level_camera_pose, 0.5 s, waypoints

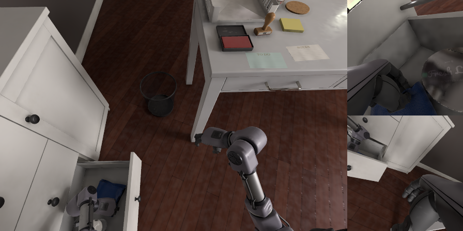R 142 658 195, 0 100 0, -87 0 50, 60, tips 15 9 125, 24 84 125, 5 84 125, -11 40 66, -27 37 60. L -347 1009 -55, -8 100 2, -98 -8 17, 1, tips 16 -41 122, 21 -58 124, 5 -56 124, -11 -40 60, -27 -37 55. Base. Head -20 62. Camera 1145, 0 88 47, 100 0 0
R536664299500600500413500550060t500500500i500500500m500500500r500500500l500500500 L413752236492600502402492517001t500500500i500500500m500500500r500500500l500500500 B500500500 E500500

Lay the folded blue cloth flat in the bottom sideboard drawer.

Ri500501500m500501499 L413751236492600502402492517000t501491497i500506499m500505498r500498496l500498496
